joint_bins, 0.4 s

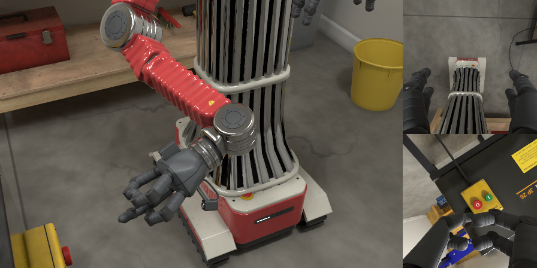R joints 32 27 -33 71 -35 -94 43, 568 -522 735, 20 -93 -31, 85 0 53, 0, tips 0 0 147, 18 11 108, -18 11 108, -18 -11 108. L joints 85 13 -77 109 -96 104 4, 398 -27 932, 0 0 -100, 0 -100 0, 126, tips 18 74 147, 18 -74 147, -18 -74 147, -18 74 147. Torso joints 385. Camera 1072 -615 1310, -71 32 -63, 41 91 0

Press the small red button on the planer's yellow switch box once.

144 135 128 89 137 160 134 0 128 128 128 128 128 128 128 128 128 128 128 128 128 128 128 128 128 128 128 255 128 128 128 128 128 128 128 128 128 128 128 128 128
